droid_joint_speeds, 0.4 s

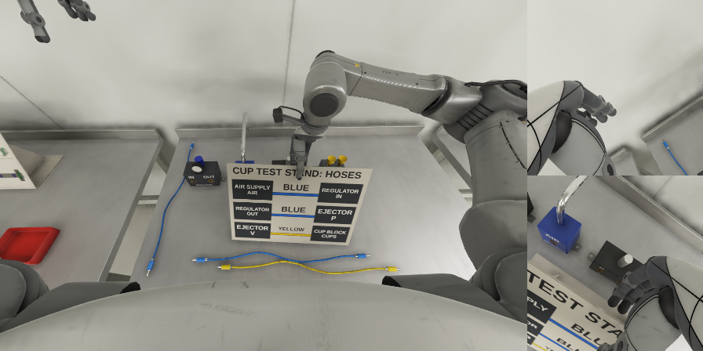R joints 71 52 -60 118 -98 96 -98, 431 -104 1090, -51 4 -86, 85 -6 -52, 48, tips 13 19 134, 24 83 136, 6 83 136, -11 84 131. L joints 67 80 -20 118 85 -102 50, 566 367 1397, 0 0 -100, -100 0 0, 104, tips 9 10 133, 25 -112 135, 7 -113 135, -11 -113 131. Torso joints 820. Base. Camera 128 0 1507, 57 -1 -82, -2 -100 0

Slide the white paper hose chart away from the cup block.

[0.00, 0.00, 0.00, 0.00, 0.00, 0.00, 0.00, 0.68, 0.004, 0.017, 0.000, 0.000, -0.024, 0.000, 0.000, -0.021, 0.000, 0.000, -0.020, 0.000, 0.00, 0.00, 0.00, 0.00, 0.00, 0.00, 0.00, 0.00, 0.000, 0.000, 0.000, 0.000, 0.000, 0.000, 0.000, 0.000, 0.000, 0.000, 0.000, 0.000, 0.000, 0.000, 0.000, 0.000]
